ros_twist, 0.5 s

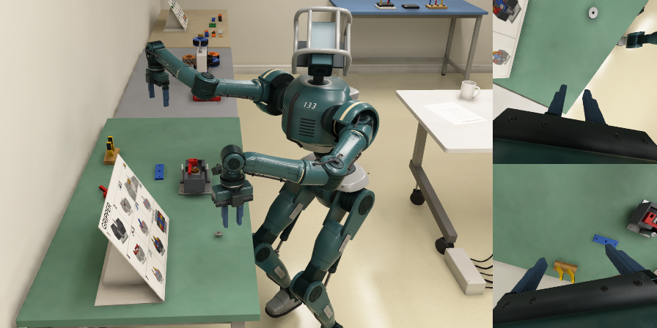R 390 -546 258, 0 0 -100, 0 100 0, 110. L 591 253 170, 0 0 -100, -96 28 0, 31. Base. Camera 1350 1315 1046, -54 -70 -46, -80 60 1

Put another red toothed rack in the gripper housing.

right_twist: {linear: {x: 0.000, y: 0.000, z: 0.000}, angular: {x: 0.00, y: 0.00, z: 0.00}}
right_gripper: {position: 0.110}
left_twist: {linear: {x: 0.000, y: 0.000, z: 0.000}, angular: {x: 0.00, y: 0.00, z: 0.00}}
left_gripper: {position: 0.031}
cmd_vel: {linear: {x: 0.026, y: -0.098}, angular: {z: 0.335}}
